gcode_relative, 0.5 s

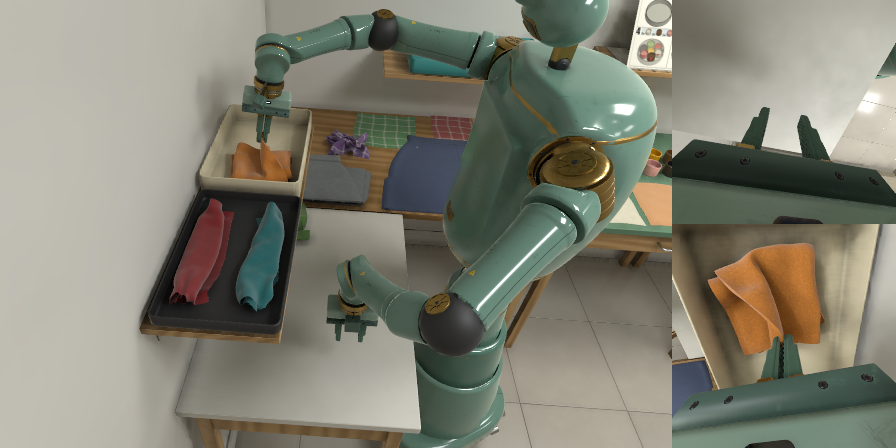R 615 -136 397, 16 6 -99, 98 14 16, 3. L 368 235 113, 0 0 -100, -100 0 0, 41. Base. Camera 423 851 1028, -1 -74 -68, -100 -4 5

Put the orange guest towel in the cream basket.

T1 G91 G1 X-26.6 Y-5.6 Z-2.5 A-0.5 B1.7 C-1.5 S3.5
